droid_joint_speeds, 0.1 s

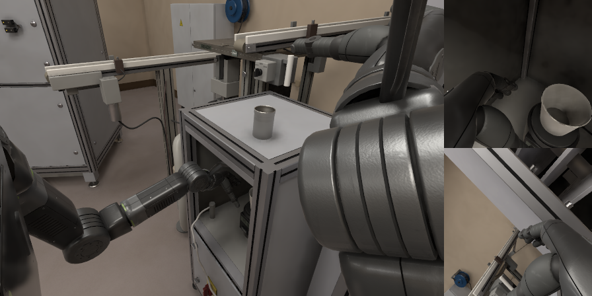R joints 58 19 -21 140 17 -72 109, 458 -54 740, 46 89 7, 84 -46 28, 96, tips 15 -12 123, 21 106 124, 4 106 125, -13 107 122, -28 104 102. L joints 21 13 -1 86 3 -49 67, 617 290 189, 48 -41 -77, -65 -76 0, 96, tips 15 12 123, 21 -106 124, 4 -106 125, -13 -107 122, -28 -104 102. Torso joints 211. Camera 157 -206 760, 53 68 -50, 79 -61 2

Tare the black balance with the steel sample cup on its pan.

[0.00, 0.01, 0.01, -0.01, 0.02, 0.01, 0.00, 0.00, 0.000, 0.000, 0.000, 0.000, 0.000, 0.000, 0.000, 0.000, 0.000, 0.000, 0.000, 0.000, 0.000, 0.000, 0.000, 0.08, -0.05, -0.02, -0.10, -0.06, 0.02, 0.01, 0.00, 0.000, 0.000, 0.000, 0.000, 0.000, 0.000, 0.000, 0.000, 0.000, 0.000, 0.000, 0.000, 0.000, 0.000, 0.000, 0.000]
